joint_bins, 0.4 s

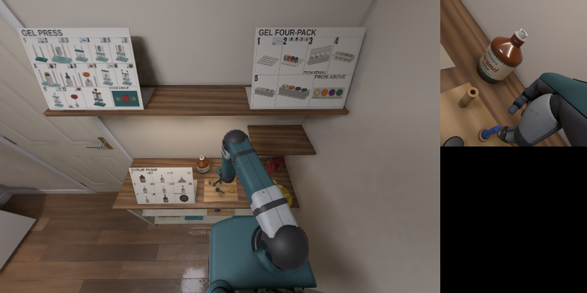R joints -18 78 102 -37 1, 524 164 923, 0 1 -100, 96 30 0, 14, tips 15 27 124, 15 67 125, 6 43 74. Torso joints 966. Base. Camera 16 171 1912, 63 -1 -78, -2 -100 0

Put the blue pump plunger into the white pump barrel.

130 136 126 123 128 36 128 128 128 128 128 128 128 128 128 128 128 128 128
